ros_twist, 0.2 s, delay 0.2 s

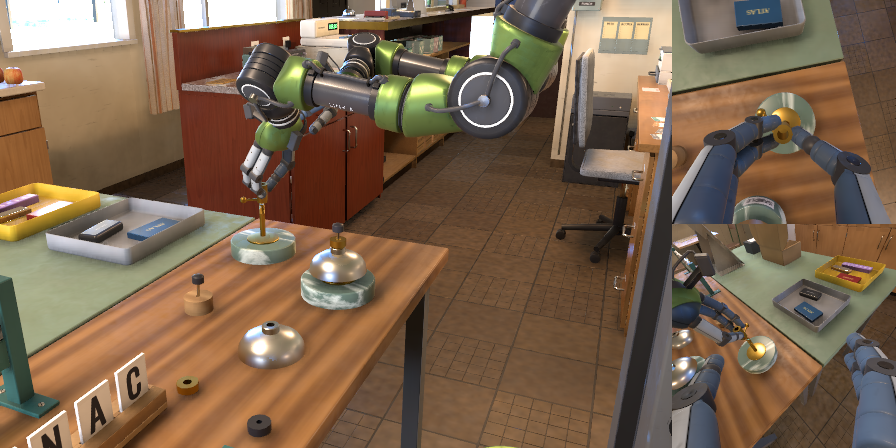R 591 -145 213, 61 58 -54, 65 -76 -7, 126, tips 0 -75 146, 12 74 147, -12 74 147. L 609 24 133, 37 -16 -92, -45 -89 -2, 9, tips 0 14 145, 12 -11 146, -12 -11 146. Camera 216 1053 465, 23 -91 -35, -97 -24 0

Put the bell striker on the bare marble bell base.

right_twist: {linear: {x: 0.000, y: 0.000, z: 0.000}, angular: {x: 0.00, y: 0.00, z: 0.00}}
right_gripper: {position: 0.126}
right_thumb: {thumb_x: 0.000, thumb_y: 0.000, thumb_z: 0.000}
right_index: {index_x: 0.000, index_y: 0.000, index_z: 0.000}
right_middle: {middle_x: 0.000, middle_y: 0.000, middle_z: 0.000}
left_twist: {linear: {x: 0.004, y: -0.008, z: -0.010}, angular: {x: 0.03, y: 0.05, z: 0.00}}
left_gripper: {position: 0.000}
left_thumb: {thumb_x: 0.000, thumb_y: 0.000, thumb_z: 0.000}
left_index: {index_x: 0.000, index_y: 0.000, index_z: 0.000}
left_middle: {middle_x: 0.000, middle_y: 0.000, middle_z: 0.000}
